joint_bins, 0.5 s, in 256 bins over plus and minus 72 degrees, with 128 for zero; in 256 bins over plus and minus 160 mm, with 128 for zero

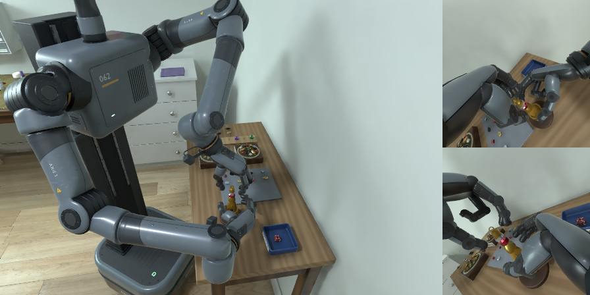R joints 23 19 -15 75 101 -81 -5, 500 -24 837, -67 70 -26, 72 69 0, 56, tips 17 10 123, 27 83 125, 6 83 124, -13 40 66. L joints 111 30 -110 101 -109 67 -62, 493 -23 900, 0 0 -100, -95 -30 0, 40, tips 17 -19 123, 26 -75 125, 6 -75 125, -13 -41 66. Torso joints 644. Base. Camera 709 -512 1441, -37 72 -59, 89 45 0

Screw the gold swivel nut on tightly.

138 132 133 117 132 121 127 150 128 128 128 128 128 128 128 128 128 128 128 128 135 133 134 131 140 139 130 106 128 128 128 128 128 128 128 128 128 128 129 129 128 128 128 128
